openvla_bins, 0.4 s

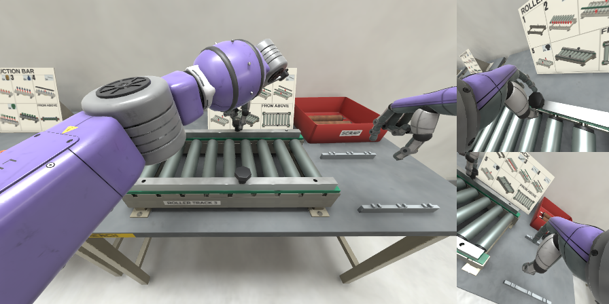R 357 -18 344, 0 78 63, 0 -63 78, 36, tips 15 12 124, 15 82 126, 7 44 74, -10 41 66. L 30 -104 535, 0 78 63, 65 48 -59, 24, tips 6 -20 125, 24 -72 126, 6 -44 70, -10 -42 61. Base. Head 0 39. Camera 1204, 0 -78 -63

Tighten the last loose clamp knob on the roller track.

128 128 128 128 128 128 96 128 128 128 128 128 128 128 128 128 128 128 128 128 128 128 128 128 128 17 130 115 127 128 141 126 128 128 128 128 128 128 128 128 128 128 128
